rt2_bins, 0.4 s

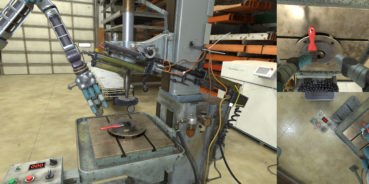R 550 56 832, 0 0 -100, 0 100 0, 202, tips 0 -119 232, 37 116 235, 0 116 235, -37 116 235. L 579 555 238, 25 30 -92, -74 67 1, 55, tips 0 43 232, 37 -164 207, 0 -40 234, -37 -164 206. Camera 1340 -416 648, -40 88 -26, 91 42 3

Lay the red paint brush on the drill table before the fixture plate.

0 128 128 128 128 128 128 0 128 128 128 128 128 128 128 128 128 128 128 128 158 136 83 127 137 113 185 128 128 128 128 128 128 128 128 128 128 128 128
